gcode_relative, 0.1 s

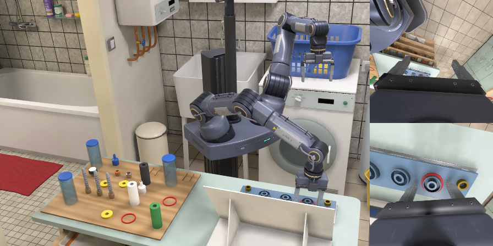R 602 -66 47, -5 -8 -99, 55 83 -10, 76. L 248 281 353, 16 -11 -98, 56 83 0, 110. Base. Camera 1595 -1023 1125, -80 37 -47, 46 89 -8

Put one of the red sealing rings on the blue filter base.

T1 G91 G1 X-0.1 Y0.2 Z3.3 A0.0 B0.0 C0.0 S76.5
